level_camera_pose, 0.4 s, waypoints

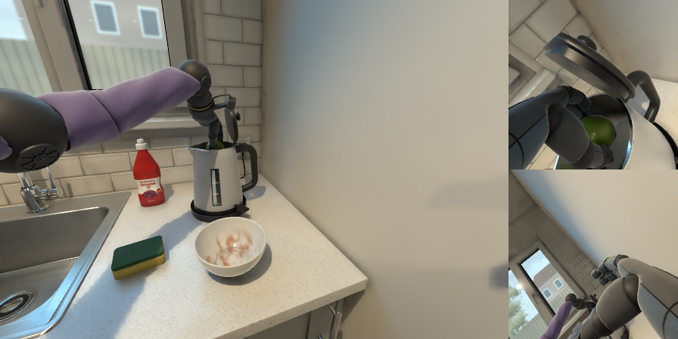R 188 8 55, -91 -15 40, 42 -30 86, 83, tips 17 -11 104, 26 92 107, 7 92 107. L -116 135 551, 0 100 -1, 3 -1 -100, 42, tips 17 -8 106, 26 -67 106, 7 -67 106. Head 26 20. Camera 340, 0 35 94, 100 0 0
R547502264409485540542470586083t500500500i500500500m500500500 L471534388500600499503499400042t500500500i500500500m500500500 E500500

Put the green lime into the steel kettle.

R547502264409485540542470585083 L471543387500600499503499400027t498481497i500514496m500508498
